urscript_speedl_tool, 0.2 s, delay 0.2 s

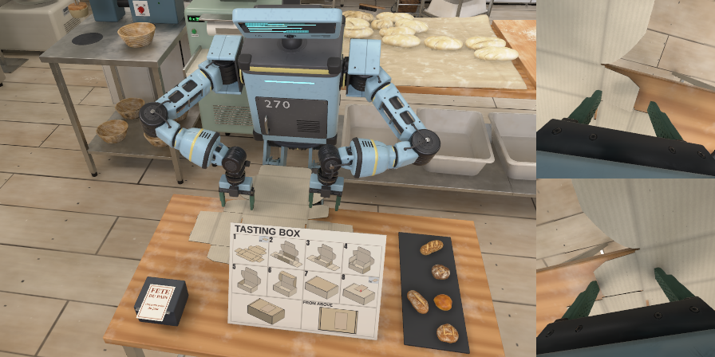R -157 1147 1222, -3 100 0, 98 3 -18, 96. L 152 1114 1169, -5 100 1, 99 5 -16, 80. Base. Camera 1164, -3 64 77, 100 4 0

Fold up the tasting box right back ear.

speedl(in_tool([0.000, 0.000, 0.000, 0.00, 0.00, 0.00]), a=5) # right
rq_move(31) # right
speedl(in_tool([0.001, -0.016, 0.084, 0.00, 0.00, 0.00]), a=5) # left
rq_move(70) # left
set_base([0.000, 0.000, 0.00])
